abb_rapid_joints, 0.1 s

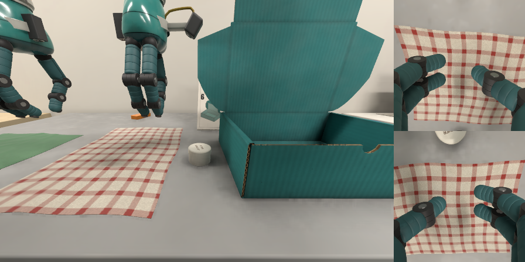R joints 125 31 -76 95 100 -89 -87, 428 74 119, 1 0 -100, -100 2 -1, 30, tips 0 -23 144, 12 24 146, -12 24 146. L joints 126 92 -94 123 -75 82 54, 426 278 118, -1 0 -100, 100 -2 -1, 27, tips 0 22 144, 12 -23 146, -12 -23 146. Torso joints 386. Base. Head 0 19. Camera 189 0 153, 95 0 -33, 0 -100 0
T_ROB_R: MoveAbsJ [124.7,30.8,-76.4,94.9,100.2,-89.4,-87.3], vmax, fine, tool0;
T_ROB_R: g_MoveTo 29.6;
T_ROB_R: Set_thumb [0.0,-23.2,144.0];
T_ROB_R: Set_index [11.5,23.5,145.8];
T_ROB_R: Set_middle [-11.5,23.6,145.8];
T_ROB_L: MoveAbsJ [126.0,91.9,-93.5,122.7,-74.6,82.0,54.2], vmax, fine, tool0;
T_ROB_L: g_MoveTo 27.3;
T_ROB_L: Set_thumb [0.0,21.7,144.1];
T_ROB_L: Set_index [11.5,-22.6,145.6];
T_ROB_L: Set_middle [-11.5,-22.6,145.6];
Set_torso [386.2];
Set_base [0.0,0.0,0.0];
Set_head [0.0,19.0];

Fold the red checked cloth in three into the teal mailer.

T_ROB_R: MoveAbsJ [123.4,30.8,-77.4,95.6,98.8,-88.1,-87.1], vmax, fine, tool0;
T_ROB_R: g_MoveTo 32.8;
T_ROB_R: Set_thumb [0.0,-26.3,145.9];
T_ROB_R: Set_index [11.5,25.3,146.7];
T_ROB_R: Set_middle [-11.5,25.3,146.7];
T_ROB_L: MoveAbsJ [124.5,91.3,-94.3,123.4,-76.6,79.8,54.6], vmax, fine, tool0;
T_ROB_L: g_MoveTo 34.6;
T_ROB_L: Set_thumb [0.0,26.1,145.4];
T_ROB_L: Set_index [11.5,-25.5,146.4];
T_ROB_L: Set_middle [-11.5,-25.5,146.4];
Set_head [0.1,19.0];
